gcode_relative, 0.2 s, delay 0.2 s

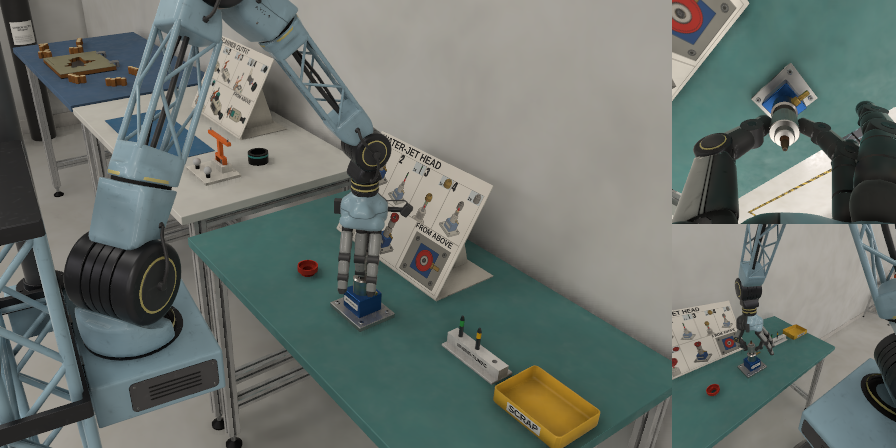R 584 154 935, 0 0 -100, -60 -80 0, 30, tips 0 -27 175, 30 101 174, 0 26 177, -30 100 174. Camera -50 -953 1734, 40 78 -48, 89 -46 0

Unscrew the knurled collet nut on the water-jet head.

G91 G1 X0.0 Y0.1 Z0.0 A-0.1 B0.1 C6.2 S15.0
M100 (index) 0.0 -1.7 0.9
M100 (ring) 0.0 -2.2 1.0
